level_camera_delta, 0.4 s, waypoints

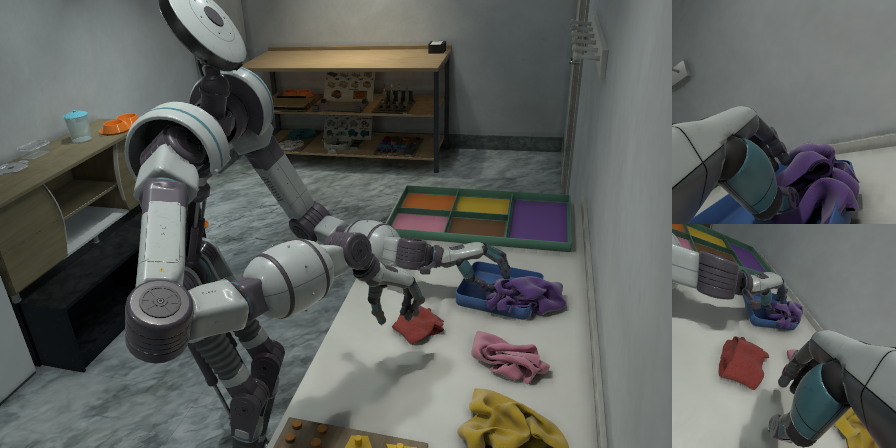R 77 885 1237, 0 100 0, 94 0 35, 42, tips 22 27 153, 30 89 155, 6 90 154. L 386 958 1473, 67 71 -22, -74 64 -19, 33, tips 21 -31 153, 30 -85 154, 6 -86 154. Base. Camera 1024, -3 45 89, 100 7 0

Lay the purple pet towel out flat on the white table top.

R500500500500500500499t500500500i500499500m500500500 L510510497500500500501t500501500i500499500m500500500
